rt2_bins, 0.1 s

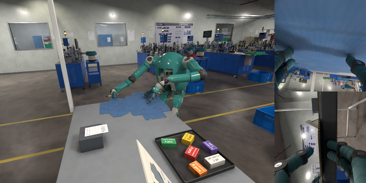R 747 -208 802, 65 76 1, 1 1 -100, 25, tips 0 -22 145, 12 21 147, -12 21 147. L 626 59 821, 51 -50 -70, 65 76 -6, 100, tips 0 59 145, 12 -59 146, -12 -57 147. Base. Camera 1604 712 1304, -75 -58 -33, -60 80 -3

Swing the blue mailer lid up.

0 131 128 128 128 128 128 202 128 128 128 128 128 128 128 128 128 128 128 128 128 128 128 60 128 128 128 128 128 128 128 128 128 128 128 128
